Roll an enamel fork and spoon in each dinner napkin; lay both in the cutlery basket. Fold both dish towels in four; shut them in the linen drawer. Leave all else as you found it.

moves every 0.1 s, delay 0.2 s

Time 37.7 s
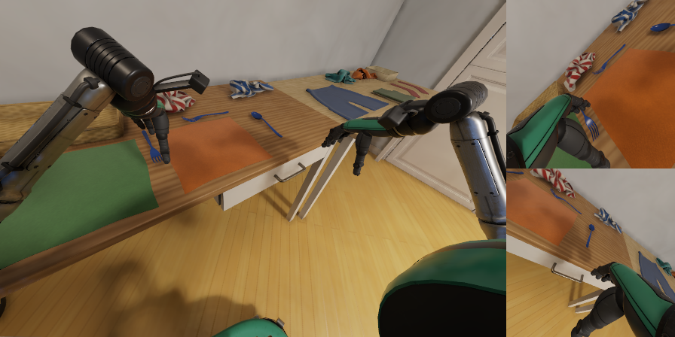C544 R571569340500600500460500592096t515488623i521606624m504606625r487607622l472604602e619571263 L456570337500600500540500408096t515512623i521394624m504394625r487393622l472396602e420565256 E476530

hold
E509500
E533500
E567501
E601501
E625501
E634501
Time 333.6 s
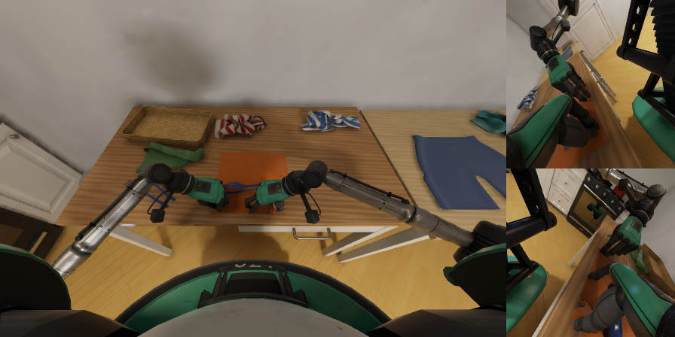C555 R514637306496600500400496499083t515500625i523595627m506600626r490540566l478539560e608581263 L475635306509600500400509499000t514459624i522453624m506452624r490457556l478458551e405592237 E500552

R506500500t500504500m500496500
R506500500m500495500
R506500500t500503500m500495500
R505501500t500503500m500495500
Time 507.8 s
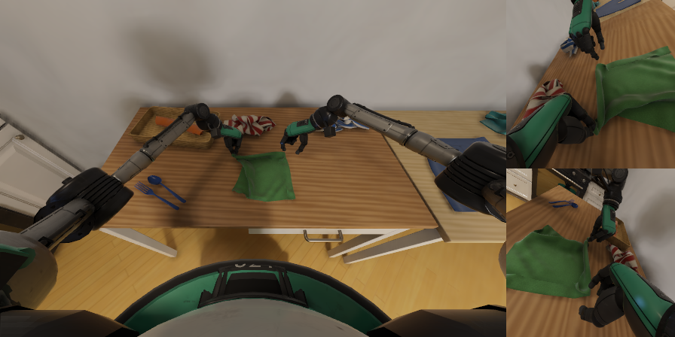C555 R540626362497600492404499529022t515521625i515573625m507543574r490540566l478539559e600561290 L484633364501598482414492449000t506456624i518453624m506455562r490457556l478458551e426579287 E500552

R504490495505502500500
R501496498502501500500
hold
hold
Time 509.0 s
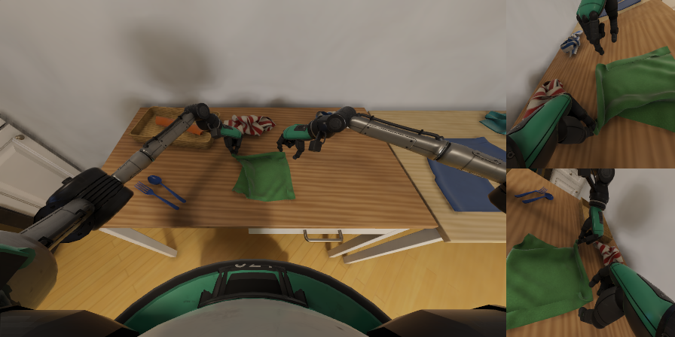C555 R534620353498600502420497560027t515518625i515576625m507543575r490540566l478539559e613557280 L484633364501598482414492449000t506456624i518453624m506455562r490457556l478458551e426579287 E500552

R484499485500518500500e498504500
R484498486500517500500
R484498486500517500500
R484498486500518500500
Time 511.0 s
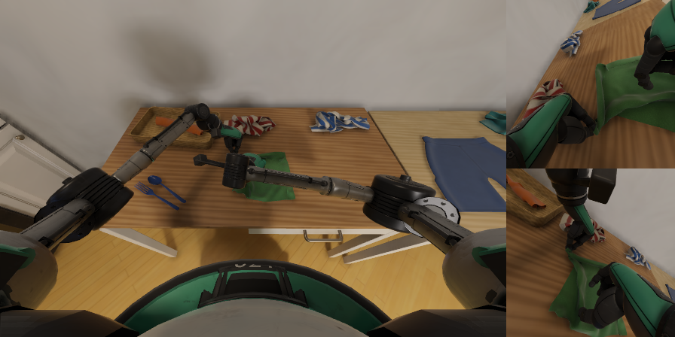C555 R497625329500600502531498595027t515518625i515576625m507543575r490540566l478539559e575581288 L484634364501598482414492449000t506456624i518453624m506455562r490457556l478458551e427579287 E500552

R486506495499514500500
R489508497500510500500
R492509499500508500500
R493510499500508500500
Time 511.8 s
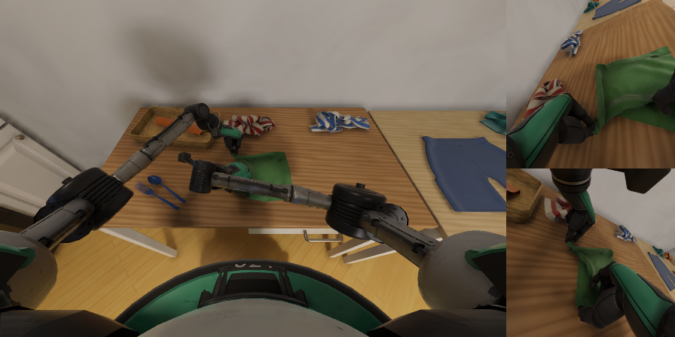C555 R488631326501600500561499579027t515518625i515576625m507543575r490540566l478539559e556586286 L484633364501598483414492449000t506456624i518453624m506455562r490457556l478458551e426579287 E500552

hold
hold
R501502500
R501505500
R501507500
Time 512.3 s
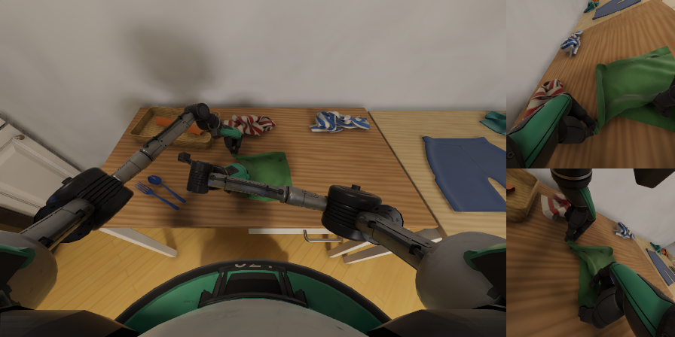C555 R487632326501600501563499578027t515518625i515576625m507543575r490540566l478539559e553587285 L484633364501598483414492449000t506456624i518453624m506455562r490457556l478458551e426579287 E500552

R501507500
R502507499
R502507499
R502506500
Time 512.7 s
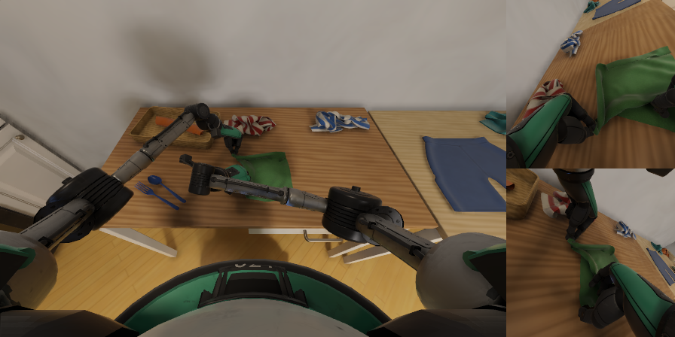C555 R488635326501600500563499578027t515518625i515576625m507543575r490540566l478539559e554587284 L484633364501598483414492449000t506456624i518453624m506455562r490457556l478458551e426579287 E500552

R501506500
hold
hold
Rt500499500
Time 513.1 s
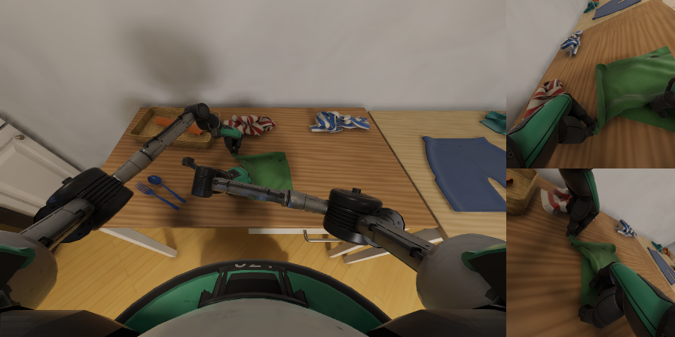C555 R488638326501600501563499578027t515518625i515576625m507543575r490540566l478539559e554588284 L484633364501598483414492449000t506456624i518453624m506455562r490457556l478458551e426579287 E500552

hold
Rt500503500i500497500
R501501500t500505500i500495500
R501501501i500495500
R502501501t500505500i500495500
R502501502t500505500i500495500
R502502502i500495500
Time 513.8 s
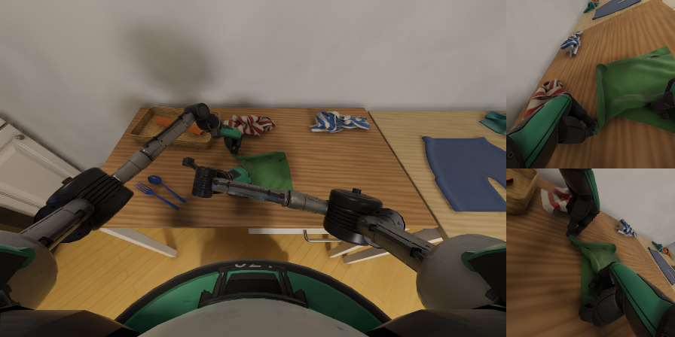C555 R488638326500600501563499578022t515520624i515572625m507543575r490540566l478539559e555588284 L484633364501598483414492449000t506456624i518453624m506455562r490457556l478458551e426579287 E500552

R502502502t500505500i500494500
Rt500506500i500494500
Ri500494500
Rt500507500i501494500
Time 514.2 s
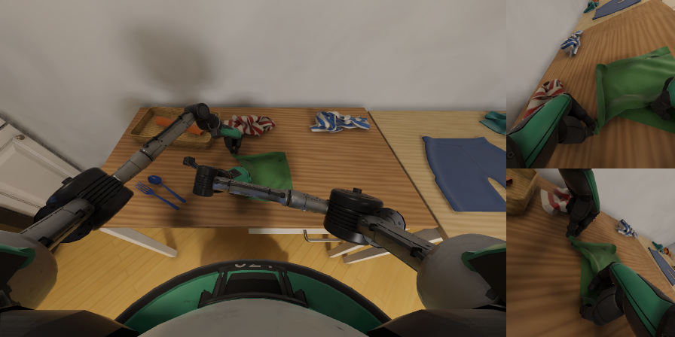C555 R489638327500600501563499578017t515523625i515567626m507543575r490540566l478539559e555588284 L484633364501598483414492449000t506456624i518453624m506455562r490457556l478458551e426579287 E500552

Rt500507500i501494500
Rt501507499i501494500
Rt501509499i501494500
Rt500509499i500494500
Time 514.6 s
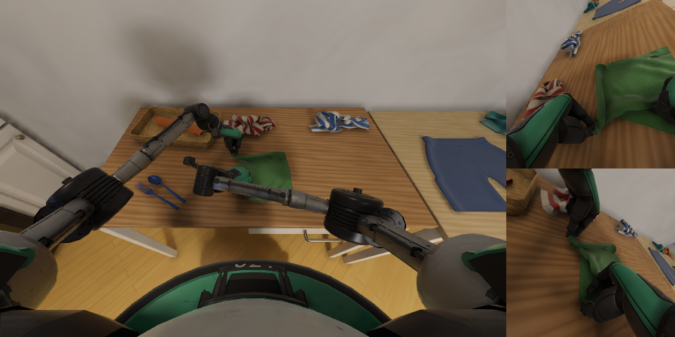C555 R489637327500600501563500578010t515527625i516560626m507543575r490540566l478539559e555588284 L484633364501598483414492449000t506456624i518453624m506455562r490457556l478458551e426579287 E500552

Ri501494500
Rt500505500i501493499
Rt500505500i501493498
R501502499t500505500
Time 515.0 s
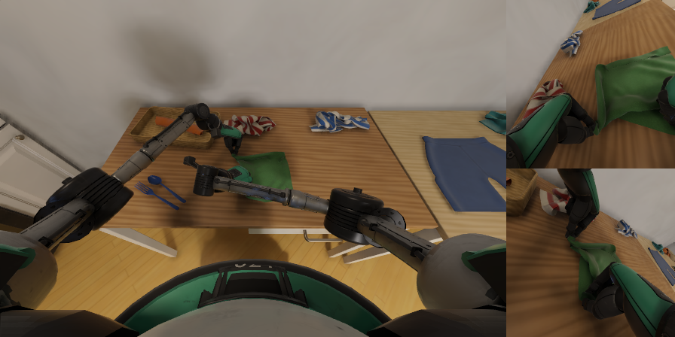C555 R489638327500600501563499578000t515536625i516554626m507543575r490540566l478539559e555588284 L484633364501598483414492449000t506456624i518453624m506455562r490457556l478458551e426579287 E500552

Rt501506498i501492498m500500499
Rt502513495i503485494m500500497r500500497l501501498
Rt502519492i504478491
Rm500500497r500500497l501501497
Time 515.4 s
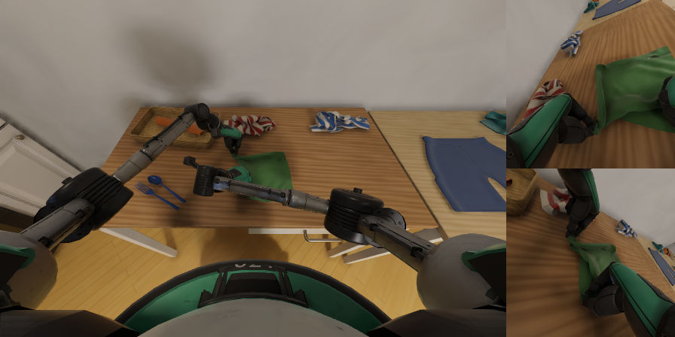C555 R489638327500600501563499578000t515538625i516552626m507543574r490540566l478539559e555588284 L484633364501598483414492449000t506456624i518453624m506455562r490457556l478458551e426579287 E500552

Rm500500497r500500497
Rm500500497r500500497l500500498
Rm500500497r500500497l500500498
Rm500500497r500500497l500500498
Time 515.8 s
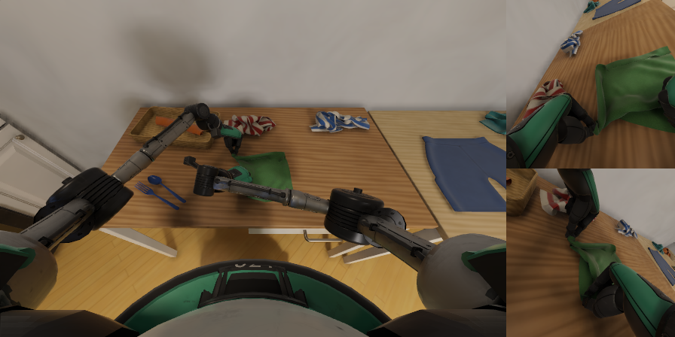C555 R489638327500600501563499578000t515537625i517551625m507543570r490540562l479540556e555588284 L484633364501598483414492449000t506456624i518453624m506455562r490457556l478458551e426579287 E500552

Rm500500497l500501498
Rm500500497r500501497l500501498
Rm500500497l500501498
Rm500501498l500501498
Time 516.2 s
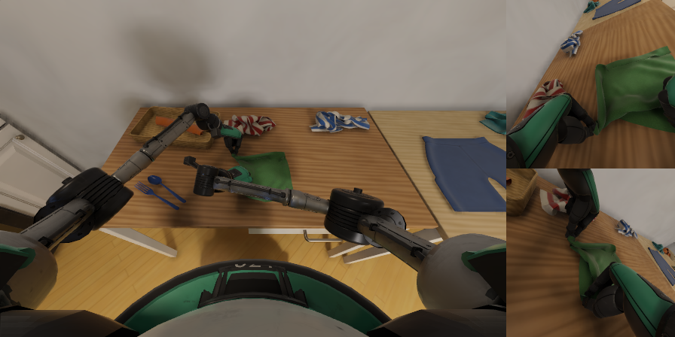C555 R489638327500600501563499578000t515537625i517551625m507543566r490540559l479540553e555588284 L484633364501598483414492449000t506456624i518453624m506455562r490457556l478458551e426579287 E500552

Rm500501498r500501499
Rm500501499
Rm500501499r499501499
Rr499501499
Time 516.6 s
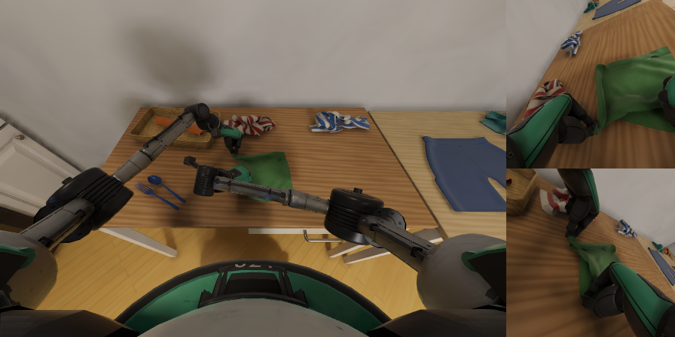C555 R489638327500600501563499578000t515537625i517551625m507544563r490542557l478542551e555588284 L484633364501598483414492449000t506456624i518453624m506455562r490457556l478458551e426579287 E500552

hold
hold
hold
hold
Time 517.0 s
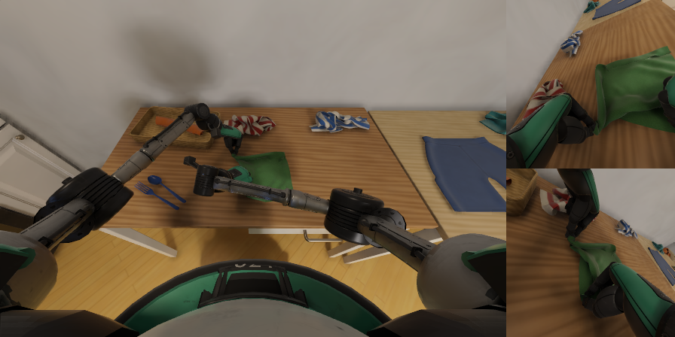C555 R489638327500600501563499578000t515537625i517551625m507545563r490542556l478542551e555588284 L484633364501598483414492449000t506456624i518453624m506455562r490457556l478458551e426579287 E500552

hold
hold
hold
hold
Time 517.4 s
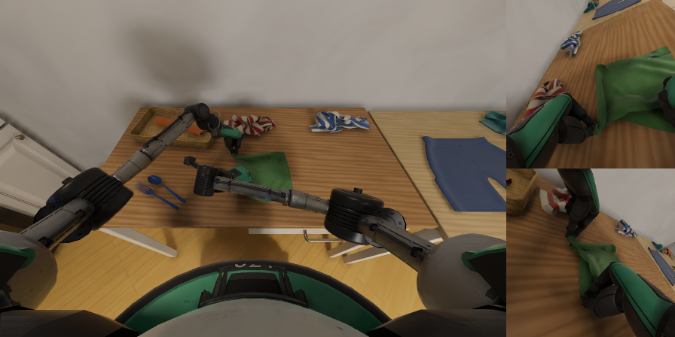C555 R489638327500600501563499578000t515537625i517551625m507545563r490542556l478542551e555588284 L484633364501598483414492449000t506456624i518453624m506455562r490457556l478458551e426579287 E500552

hold
hold
hold
hold
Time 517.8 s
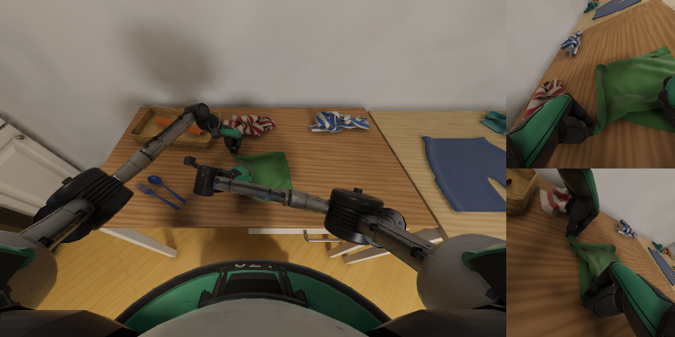C555 R489638327500600501563499578000t515537625i517551625m507545563r490542556l478542551e555588284 L484633364501598483414492449000t506456624i518453624m506455562r490457556l478458551e426579287 E500552

hold
hold
hold
hold
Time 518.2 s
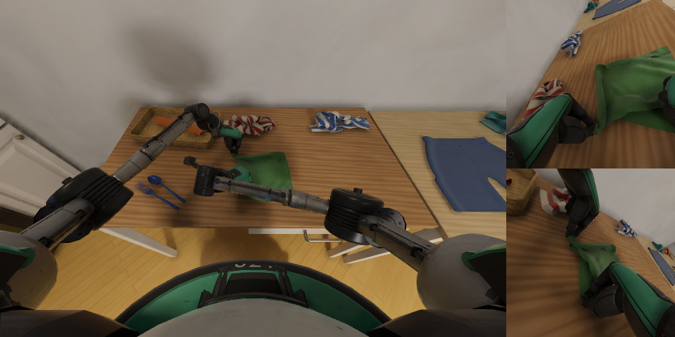C555 R489638327500600501563499578000t515537625i517551625m507545563r490542556l478542551e555588284 L484633364501598483414492449000t506456624i518453624m506455562r490457556l478458551e426579287 E500552

hold
hold
hold
hold
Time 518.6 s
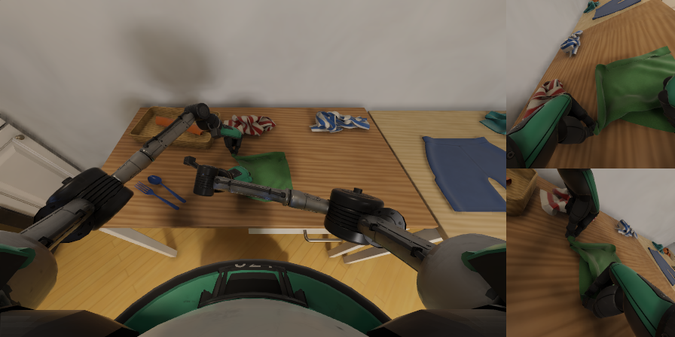C555 R489638327500600501563499578000t515537625i517551625m507545563r490542556l478542551e555588284 L484633364501598483414492449000t506456624i518453624m506455562r490457556l478458551e426579287 E500552

R503495498500496500500 L498492503501498500500
R504487497500493499500e513495506 L496485505501497500500
R505482498501491499500e514492508 L495481506501497501500
R505481498501491499500 L494482505501497501500
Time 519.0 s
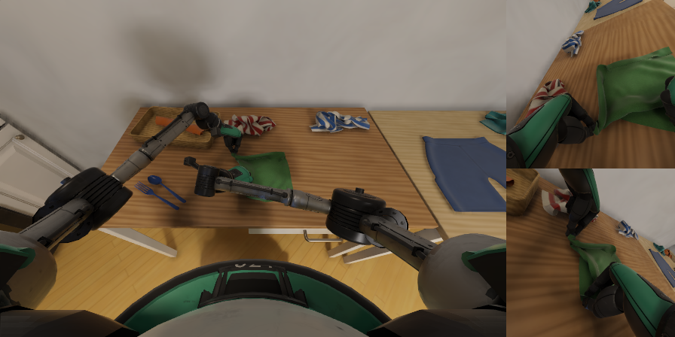C555 R490636327500600501560499580000t514537625i517551625m507545563r490542556l478542551e556588284 L484631365501599483415492448000t506456624i518453624m506455562r490457556l478458551e426578287 E500552

R505481498501491500500 L494482505501497500500
R505481499501491500500 L494482504501497500500
R505481499500491500500 L495481504501497501500
R506480500500490499500 L494481503501497501500
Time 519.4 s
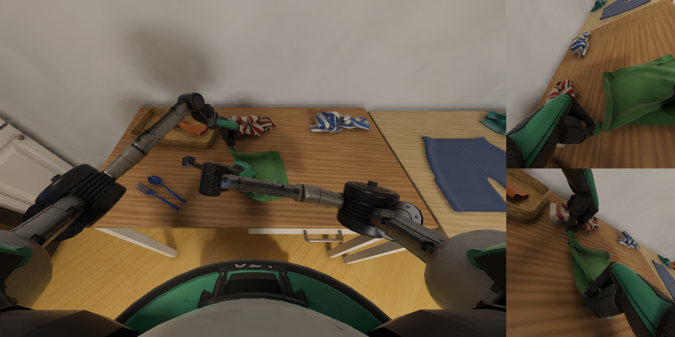C555 R492629326501600503550497587000t514537625i517551625m507545563r490542556l478542551e562585287 L481624367501599485417492444000t506456624i518453624m506455562r490457556l478458551e424576287 E500552

R509480501500488499500 L493481501501496500500
R510480501500485500500 L492480499502496500500
R512479501500483500500 L491479498502495501500
R513478501500483500500e530485504 L491478497502495501500
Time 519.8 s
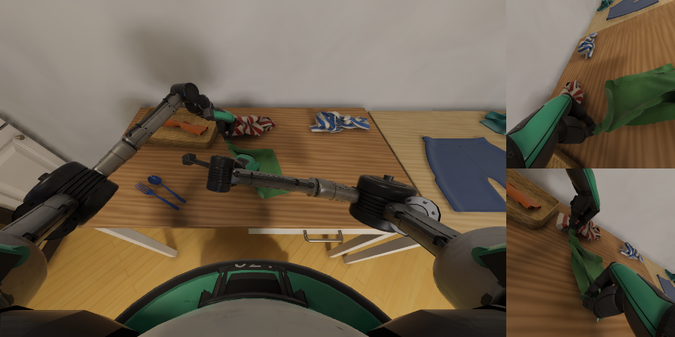C555 R495621326501600503535497593000t514537625i517551625m507545563r490542556l478542551e568583289 L478616368501599487420493440000t506456624i518453624m506455562r490457556l478458551e421575287 E500552

R515478502500483500500e531483503 L490478497502495501500
R515478502500483500500 L490478496502495500500
R515478502500483500500 L491478496501495500500
R514479503500483500500 L491478495501496501500
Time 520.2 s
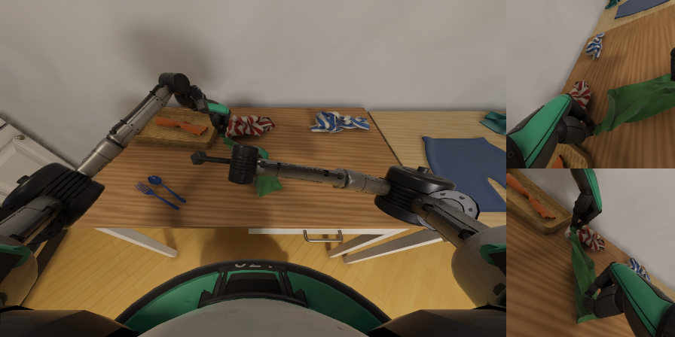C555 R500612327500600503511496599000t514537625i517551625m507545563r490542556l478542551e580577290 L474608367501600490425494434000t506456624i518453624m506455562r490457556l478458551e416573286 E500552

R514479504500483500500 L492477495502496501500e487492497
R515479505499483500500 L493478494502495500500
R516478506499483500500 L495478493502493500500
R516477508500483501500 L496478493503491500500
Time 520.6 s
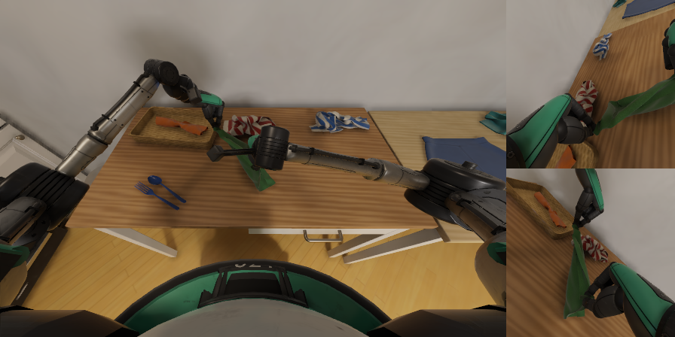C555 R506603328500600504487496599000t514537625i517551625m507545563r490542556l478542551e592571289 L471598365501600493429495430000t506456624i518453624m506455562r490457556l478458551e411571284 E500552

R516477509500483501500 L498479491503490499500
R516477510500483500500e523478492 L499480490503491499500
R516477511500483500500 L498479490503491499500
R517476511500483500500 L498479490503490499500
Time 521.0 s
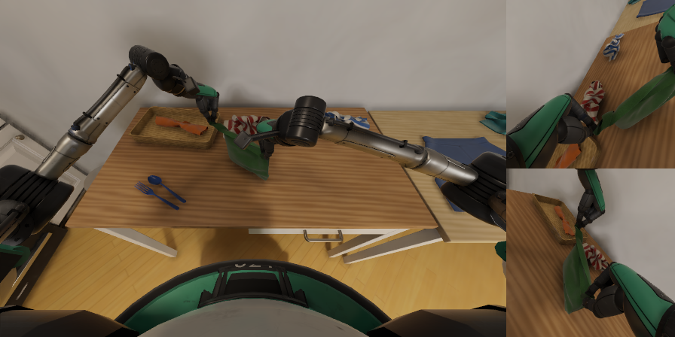C555 R512594332499600503463497593000t514537625i517551625m507545563r490542556l478542551e603564286 L470590362502600497439499421000t506456624i518453624m506455562r490457556l478458551e406569281 E500552

R517477511500483500500 L498479489503490500500
R516477512500483500500 L498479489504490500500
R514477512499483501500 L498480489504490500500
R513478511499484501500 L499481489503491499500
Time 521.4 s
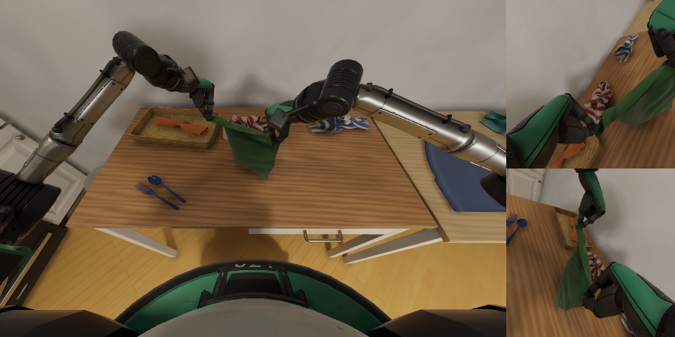C555 R519585337498600503442497581000t514537625i517551625m507545563r490542556l478542551e610556283 L469581358503600502450504413000t506456624i518454624m506455562r490457556l478458551e403568279 E500552

R512479510500485500500 L500482490502491499500
R511480509501487500500 L500482491502492499500
R511480509500488500500 L500483490502492500500
R510481509500488500500 L501483490502492500500
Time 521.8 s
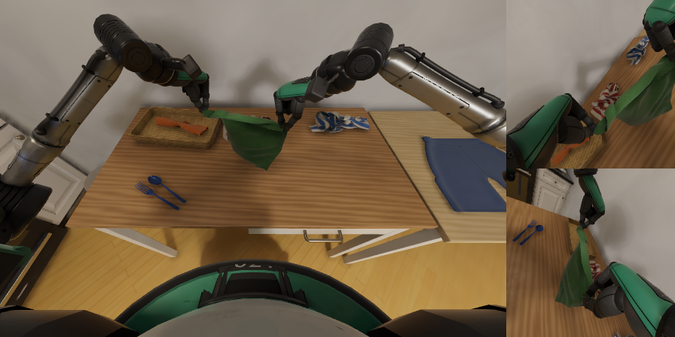C555 R524576341497600502425496566000t513537625i517551625m507545563r490542556l478542551e613551282 L469574353504600507462508408000t506456624i518454624m506455562r490457556l478458551e401566278 E500552

R509482509500488500500 L501484490502492500500
R508482509500488499500 L501485491502492499500
R508482509500488499500 L501485491502492499500
R508483508500489500500 L500486492502493500500
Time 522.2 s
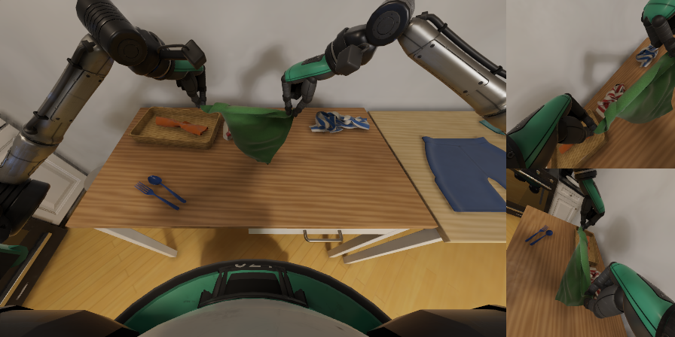C555 R528568345496600502415496552000t512537625i517551625m507545563r490542556l478542551e613549283 L470567349503599511473512404000t506456624i518454624m506455562r490457556l478458551e401565279 E500552

R506489506499493500500 L499491495501496500500
hold
L499500500
R502501500
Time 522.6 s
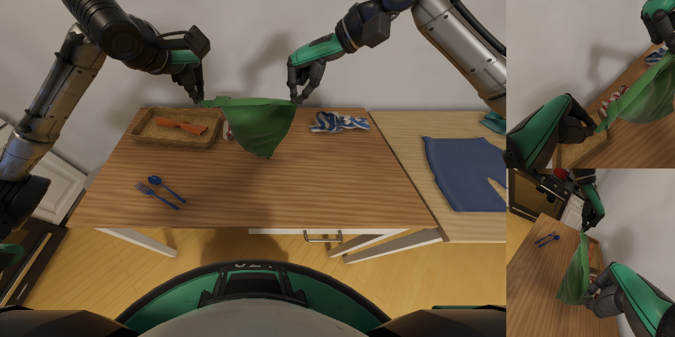C555 R530562347495600501409495540000t511538624i517551626m507545563r490542556l478542551e610547286 L470562347504599514481514403000t506456624i518454624m506455562r490457556l478458551e401564280 E500552

hold
hold
hold
hold
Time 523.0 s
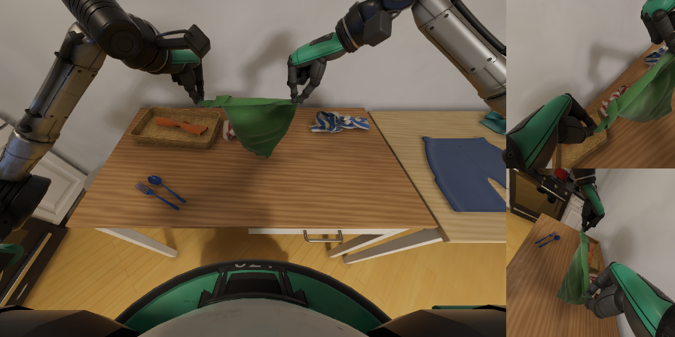C555 R530562348495600501409495540000t511537624i517551626m507545563r490542556l478542551e610547286 L470562347504599514481514403000t506456624i518454624m506455562r490457556l478458551e401564280 E500552

hold
hold
hold
hold
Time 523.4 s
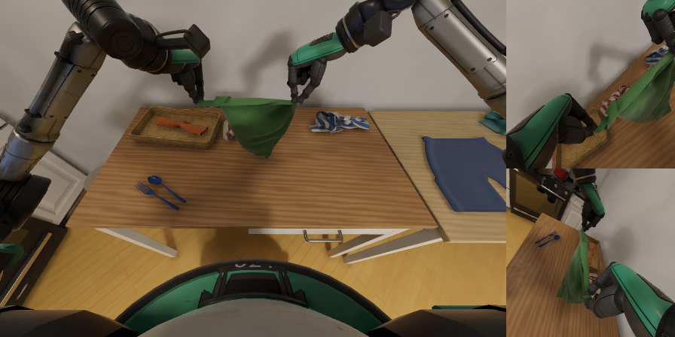C555 R530562348495600501409495540000t511538624i517551625m507545563r490542556l478542551e610547286 L470562347504599514481514403000t506456624i518454624m506455562r490457556l478458551e401564280 E500552

hold
hold
hold
hold
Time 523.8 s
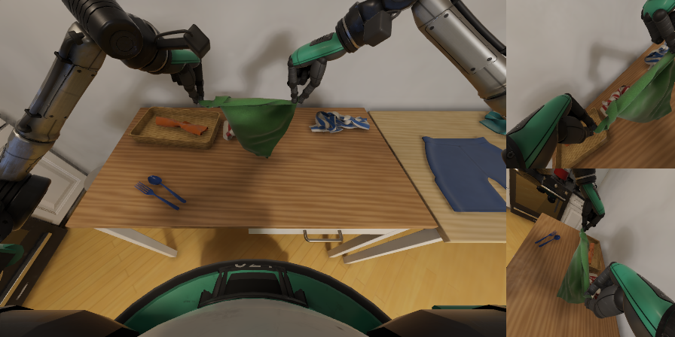C555 R530562348496600501409496540000t511538624i517551625m507545563r490542556l478542551e610547286 L470562347504599514481514403000t506456624i518454624m506455562r490457556l478458551e401564280 E500552

hold
hold
hold
hold
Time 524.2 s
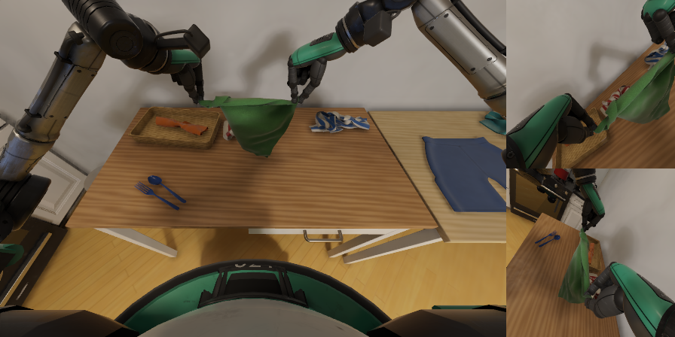C555 R530562348496600501409496540000t511538624i517551625m507545563r490542556l478542551e610547286 L470562347504599514481514403000t506456624i518454624m506455562r490457556l478458551e401564280 E500552

hold
hold
hold
hold
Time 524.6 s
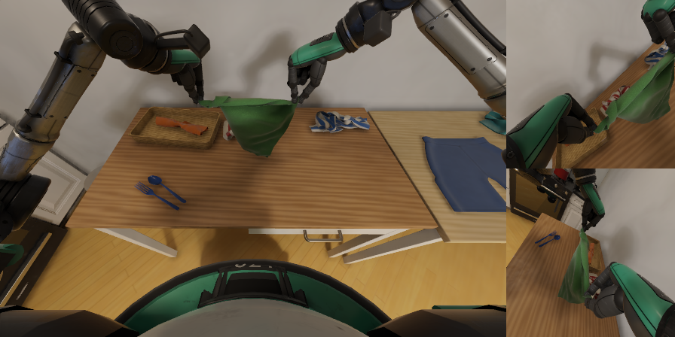C555 R530562348496600501409496540000t511538624i517550625m507545563r490542556l478542551e610547286 L470562347503599514481514403000t506456624i518454624m506455562r490457556l478458551e401564280 E500552

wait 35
R496505493500501499500 L495504493499503501500
R490509487499502499500 L490508487497506501500
R487511483498503499500 L487510484496508500500
R487511483497503499500 L486511483496508500500
R487512484 L486511484496508500500
